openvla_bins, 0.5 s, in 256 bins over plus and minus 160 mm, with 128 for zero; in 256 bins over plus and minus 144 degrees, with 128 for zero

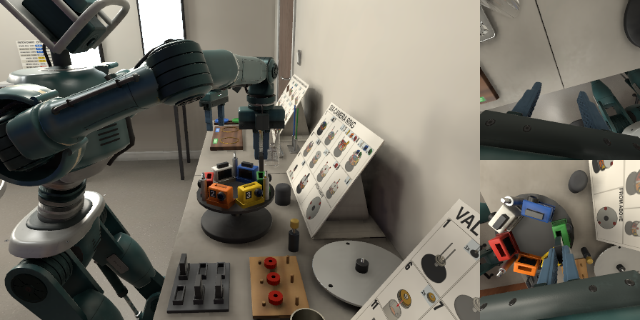R 54 -15 831, 2 93 37, 100 -2 1, 10. L -86 -124 1139, 2 93 37, -49 33 -80, 62. Base. Camera 505, -2 -93 -37

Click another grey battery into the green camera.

128 133 133 128 128 128 0 128 128 128 128 128 128 144 128 128 128
